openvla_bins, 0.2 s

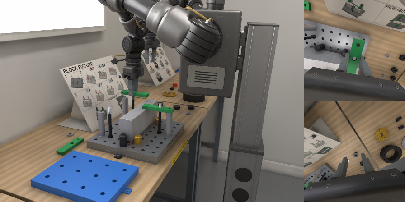R -9 -224 1533, -2 95 32, 70 -21 68, 41. L -83 -40 1224, -3 95 32, 39 -28 88, 30. Base. Camera 514, 3 -95 -32

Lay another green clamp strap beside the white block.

128 128 128 128 128 128 94 128 136 131 128 128 128 39 128 128 128
